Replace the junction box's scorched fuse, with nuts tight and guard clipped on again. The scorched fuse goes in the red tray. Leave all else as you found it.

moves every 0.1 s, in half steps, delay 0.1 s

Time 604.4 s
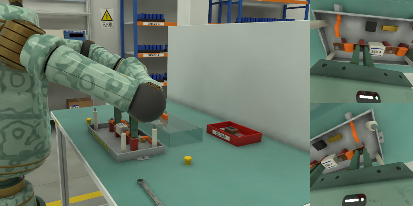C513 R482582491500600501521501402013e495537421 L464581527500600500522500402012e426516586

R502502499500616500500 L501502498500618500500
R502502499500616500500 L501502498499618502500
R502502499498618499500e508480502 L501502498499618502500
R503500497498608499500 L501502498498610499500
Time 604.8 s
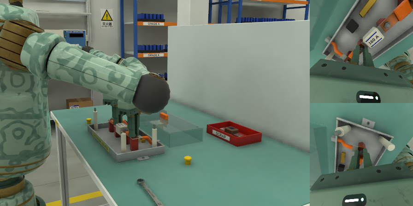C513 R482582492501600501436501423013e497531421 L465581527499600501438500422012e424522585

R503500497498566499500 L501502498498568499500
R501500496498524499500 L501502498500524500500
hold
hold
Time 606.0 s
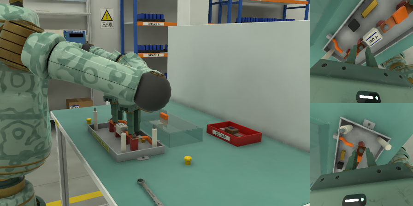C513 R482578491501600500461500408027e498530421 L465578527499600500463500407026e425519586

R499498498500384500500 L500498500501384498500
R500498500500384500500 L500498500501384498500
R500500500500384500500e486532505 L498498499500384500500
R498500499500384500500 L498498499500384500500
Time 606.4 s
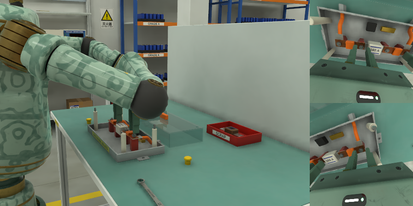C513 R483578491500600500549500413027e496535422 L464578527500600500550500413026e426512586

R498500499500384500500 L500498500500384500500
R500500500500384500500e484532506 L500498500500384500500
R500502500500384500500 L498500499500384500500
R500510500500384500500e487522501 L500510500500384500500
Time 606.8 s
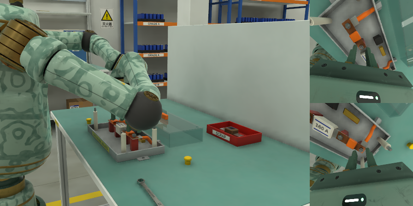C513 R483578492499600500599501483027e493542423 L464578526500600500599500485026e427505585

R500518500500392500500e492514498 L501520498500392500500
R501518498500434500500e493512496 L501518498500434500500
R499514498500478500474 L500510500500478500474
R498506499 L498504499
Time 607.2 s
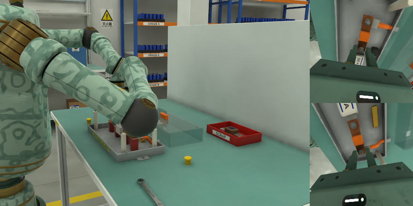C513 R483582491499600499589501545027e491546422 L464581525500600500589500546026e429502583

hold
hold
R500500500500508500500 L498500499500508500500
R500500500500550500500 L498500499500550500500
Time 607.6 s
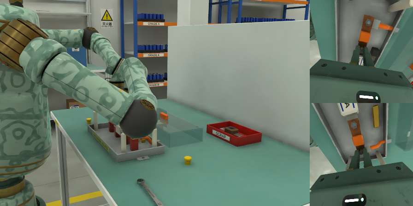C513 R483582491499600499590501544013e490547422 L464581525500600500589500546012e429502583

R500500500501594498500 L498500499500594500500
R500500500501614498500e514474495 L500500500500612500500
R500498500501618498500 L500500500499616502500
R502498501501616498500 L500500500499616502500
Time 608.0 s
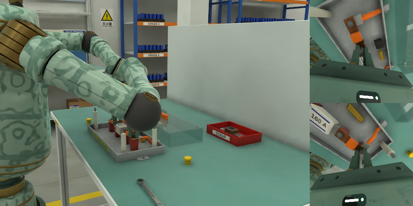C513 R482582491499600500597501476013e492543421 L464581526500600500597500477012e428506585

R502498501500616500500e513476499 L500500500500616500500
R504498501500618500500 L500500500498616499500
R504498499499618498500 L500500500498618499500
R504498499499618498500e508476500 L500500500500616500500
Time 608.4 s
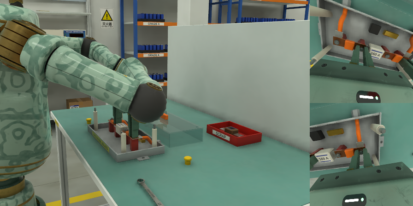C513 R482582491499600501542501409013e495537421 L464581527499600500543500410012e426513586

R504500499499616498500 L502500499500616500500
R505498497499616498500 L502500499498616499500
R505498497499618498500 L502500499498616499500
R503498497499618498500e508478500 L501500498500616500500
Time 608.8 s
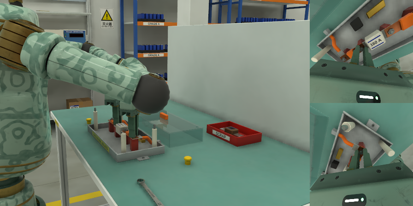C513 R482582492500600501455501411013e497532421 L465582527499600500456500410012e425518586

R503500497499608498500 L501502498500608500500
R503500495498566499500 L501502498500568500500
R503500495498524499500
hold
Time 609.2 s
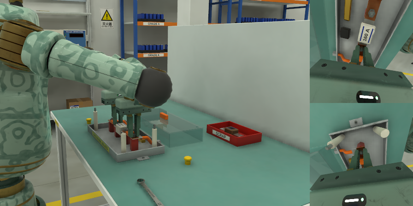C513 R482582492501600500411501455013e499528421 L465582527500600501411500454012e424523586

hold
R502498494498498499514 L501500496500500500515
R502498494498498499505 L501500496500500500505
R502498494500500500500
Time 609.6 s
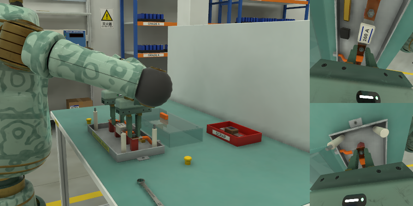C513 R482582491501600500411501455021e499528421 L465582527500600501411500454027e424523586

L498500499
R498498499500492500500 L498498501500490500500
R498488499498450499500 L498488499500450500500
R498476499500406500509 L500476500500406500509
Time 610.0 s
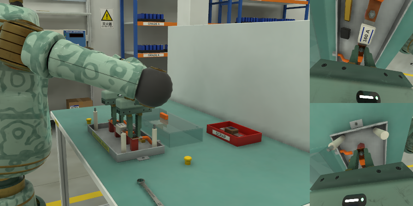C513 R482581491501600500419501441018e499527421 L465581527500600501420500440017e424521586

R498478499500386500500e498512501 L500480500500388500500e505466503
R498488499500384500500e493522502 L498488499500384500500
R499494502500384500500e493524502 L499496498500382500500
R500498500500384500500 L501498498501384498500
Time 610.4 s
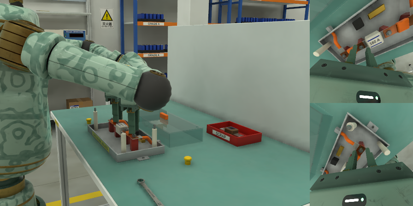C513 R483578491500600501494501400027e498531421 L464578527499600500496500400026e426514586

R500500500500384500500 L500498500501384498500
R500500500500384500500e487530503 L498498499500384500500
R498500499500384500500 L498498499500384500500
R500500500500384500500 L500498500500384500500
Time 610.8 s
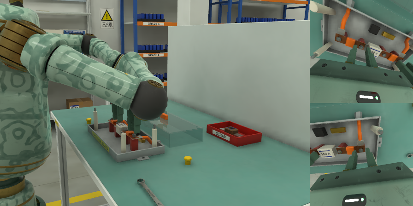C513 R483578491499600500567501425027e496535422 L464578526500600500568500426026e427509586

R500500500500384500500e486530505 L498500499500384500500
R498502499500384500500 L498502499500384500500
R498510499500384500500 L498510499500384500500
R500518500500392500500e483532502 L500518500500392500500
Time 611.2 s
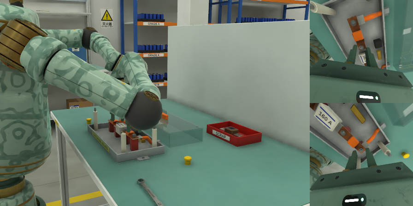C513 R483578492499600500600501506027e493542422 L464578526500600500600500507026e428502584

R500518500500434500500e488522499 L499516502500434500500
R500512500500478500474 L499512502500478500474
R498506499
hold
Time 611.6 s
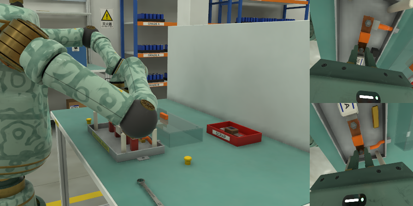C513 R483582492499600499589502545013e490547423 L464582526500600500589500546012e429501583

hold
R500500500501508498500 L498500499500508500500
R500500500501550498500 L498500499500550500500
R500502500500594500500 L498500499500594500500
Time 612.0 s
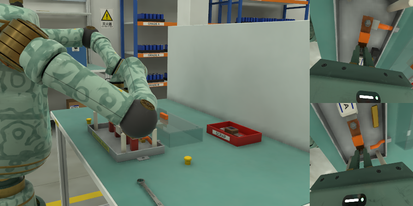C513 R483582492499600499592501538013e490547423 L464582526500600500592500539012e429501583

R500502500500614500500e514476495 L499500498500612500500
R500502500501618498500 L499500498499616502500
R500502500501618498500 L499500498499618502500
R500502500500618500500e511478499 L499500498498618501500
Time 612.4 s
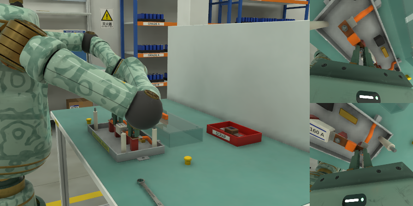C513 R482582491499600500589501455013e493541421 L464582526500600501590500457012e428507585

R502502501498616499500 L499500498498618501500
R502500499499616498500 L498500499500618500500
R502500499501618498500e509478498 L499500498500618500500
R502502499501618498500 L499500498499618502500
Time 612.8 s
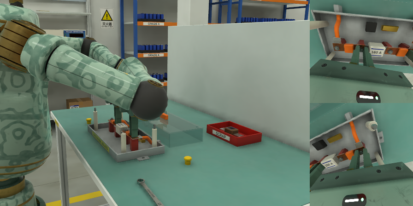C513 R482582491500600501521501402013e496535421 L464582527500600500522500402012e426513586

R502502499499618498500 L499500498499616502500
R502502499498618499500 L498500499499616502500
R503502497500616500500e504484499 L498500499499616502500
R503502497498608499500 L499502498500608500500
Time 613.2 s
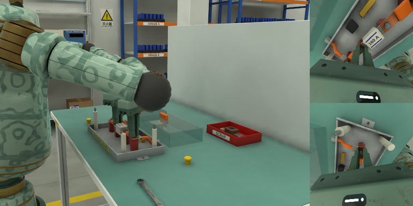C513 R482582492500600501436501423013e498530421 L465582527500600501437500422012e425519586

R503502497498568499500 L498502499500568500500
R501502496498524499500
hold
hold
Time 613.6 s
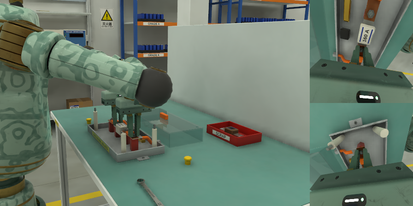C513 R482582492501600500411501455013e499528421 L465582526500600501411501454012e424522586

R501502496498500499514 L500500500499500502514
R501502496498500499505 L500500500499500502505
L501500498500498500500
R501498498500500500500 L499500498
R498496499500492500500 L498498499500492500500
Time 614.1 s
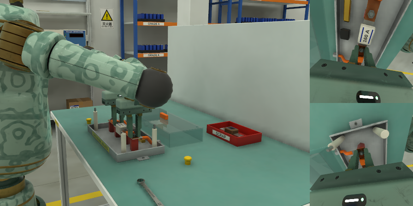C513 R482582491501600499411500455018e499528421 L465582526500600501411500454017e424522585

R498486499500450500500 L498488499500450500500
R500476500500406500509 L500476500500406500509
R500480500500388500500e496512501 L500478500500388500500
R498490499500384500500e492524500 L498488499500384500500
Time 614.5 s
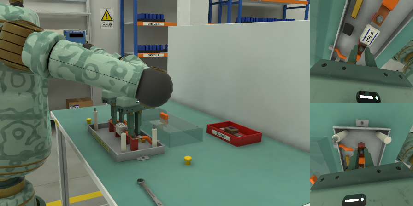C513 R483580491501600500433500425023e499528421 L465580527499600500434500425026e425518586

R500496500500384500500e492526500 L498496499500382500500
R500498500500384500500 L500498500501384498500
R501500498500384500500 L500498500500384500500
R499500498500384500500e487530501 L500498500500384500500
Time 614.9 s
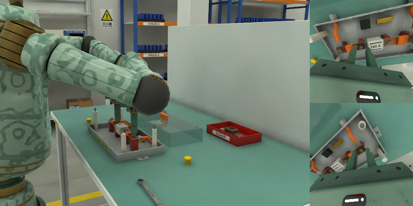C513 R483578491500600500517500401027e497533421 L464578527500600500518500402026e426510586

R498500499500384500500 L500498500502384501500
R499500502500384500500 L500498500500384500500
R500500500500384500500e484530504 L498498499500384500500
R498502499500384500500 L498500499500384500500
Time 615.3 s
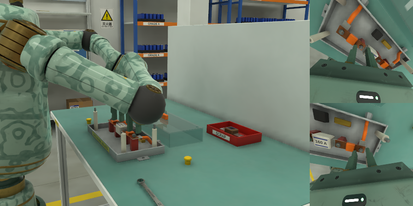C513 R483578492499600500592501462027e493541422 L464578526500600500593500463026e428502584

R498510499500384500500 L498508499500384500500
R500518500500392500500e484530500 L498518499500392500500
R500518500500434500500 L498518499500434500500
R498512499500478500474 L498510499500478500474
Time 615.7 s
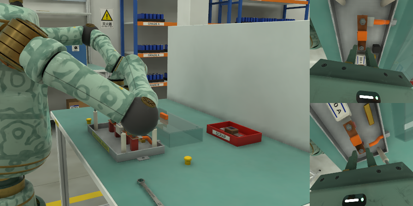C513 R483580492499600500593501536027e490546423 L464580526500600500593500537026e429498583

L498504499
hold
R500500500
R500500500500508500500 L498500499500508500500
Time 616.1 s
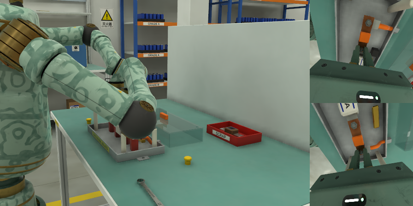C513 R483582492499600499589501545013e489548422 L464582526500600500589500546012e429499582

R500500500500546500500 L498500499500544500500
R500500500500586500500 L498500499500584500500
R500500500501604498500 L498500499499602502500
R502500501501608498500e513480497 L498500499499606502500
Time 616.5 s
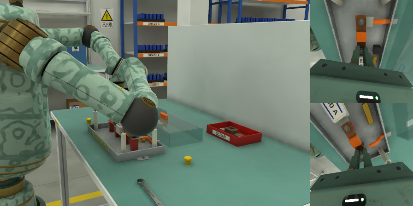C513 R483582492499600500599501512013e491545422 L464582526500600500599500515012e429501583

R502500501500608500500 L500500500500606500500
R502500501500608500500 L500502500500606500500
R502500501499608498500 L500502500500604500500
R502500501499608498500e508480500 L501502498500604500500
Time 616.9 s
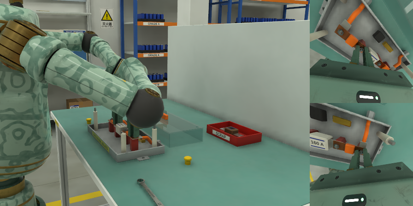C513 R482582491499600501576501435013e494539421 L464582526500600500579500439012e428507585

R502500501500608500500 L501502498500604500500
R504500501500608500500 L501502498499604502500
R504500499501608498500 L500502500499606502500
R502500499501608498500 L500502500498606499500
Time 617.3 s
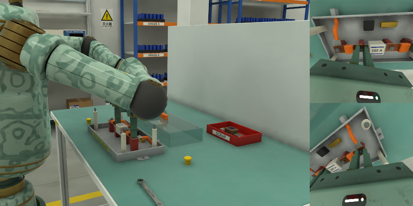C513 R482582491500600501494501400013e497533421 L464582527499600501501501400012e426514585

R502500499499608498500e506484502 L500502500498604499500
R502500499498608499500 L500502500500604500500
R502500499500606500500 L500502500500604500500
R503500497500604500500 L500502500500602500500
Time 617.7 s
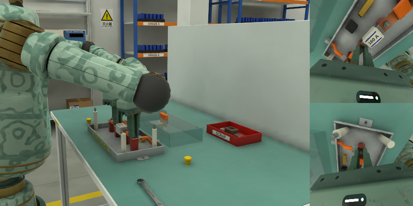C513 R482582492501600500429501429013e498530421 L465582527500600500436500423012e425518586

R501500496498594499500 L500502500500592500500
R501500496498582499500 L501502498500580500500
R501500496498570499500 L501502498500568500500e489548493
R501500496500542500500 L500502500500540500500e489552493
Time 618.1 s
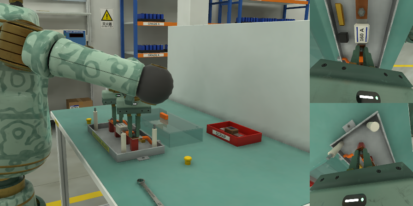C513 R482582492501600500400501498013e499525422 L465582526500600501401500488013e423525585

R501500498500516500500 L500502500500514500500
hold
hold
R501500498500500500514 L500502500500502500514
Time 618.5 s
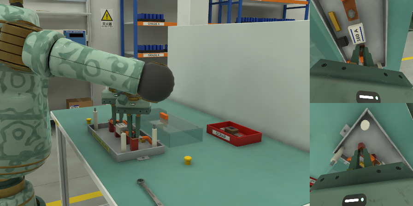C513 R482582491501600500401501511014e500525421 L465582526500600501400500498013e423528585

R501500498500500500504 L500502500500502500505
hold
hold
R498494499 L498494499
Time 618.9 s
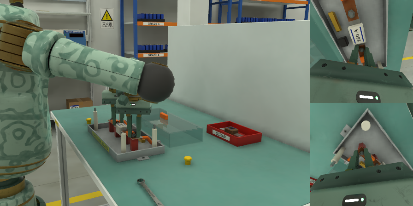C513 R482582491501600500401501511018e500525421 L465582526500600501400500499018e423528585

R500474500 L498472499
R501450496 L499446502500496500500
R502426486500498500500e507454489 L493426513500478500500
R506416469500494500513e503450472 L483422527500456500524
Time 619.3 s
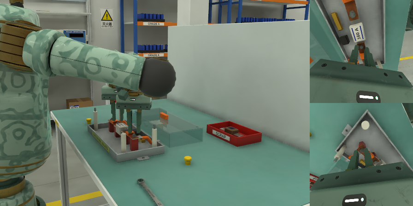C513 R483577491501600500401501511018e501521421 L465576526500600500400500498018e424524586

R515438436498488499500 L476444543500430500500
R520468406498484499500 L474472553500412500500
R524488391500480500500 L471486555499406502500
R525496387499478502500 L469488556499406502500
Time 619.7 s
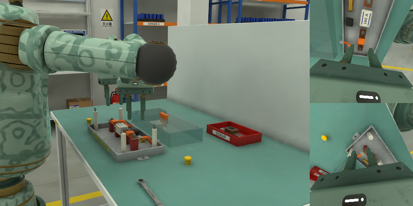C513 R485563478501600500400501503031e499513407 L461564536501600500413501451042e418510594

R525502387498478501500 L467488555502406501500
R525504389498480499500 L468490558502406501500
R523502388498480499500 L468490558499408502500
R521498388498478499500 L468490558499408502500
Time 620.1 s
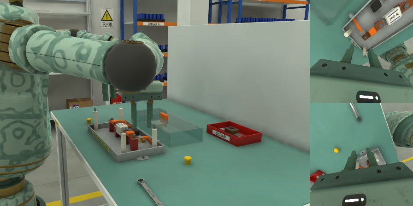C513 R491563453501600500401501486031e487512381 L454562549500600500468500405042e406503602

R523498388498478499500 L468490558500406500500
R523500388498480499500 L467490555502406501500
R524506393498480499500 L468490558502408501500
R523516403498482499500 L468490558502408501500
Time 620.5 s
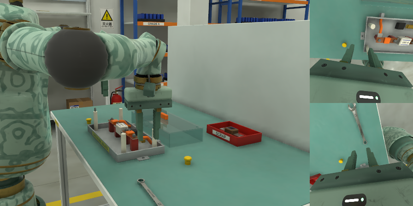C513 R496563429501600500404501471031e468506362 L446560561500600500539500408042e392498608

R516532432498488499500 L468492558500406500500
R507546458498492499500 L470492558500406500500
R501552480 L470492558499408502500
R500554492 L470492558501408502500
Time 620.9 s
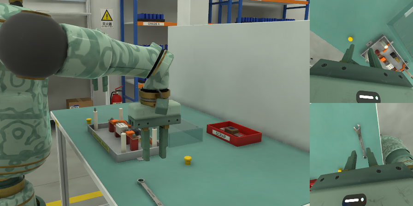C513 R500570413501600500408501461031e458502356 L439558574501600500590499457042e378496611

R499558498 L471492556502408501500
R498556499 L472494551500414500500
R500546500 L480494538499434502500
R499534502 L487494526501458502500
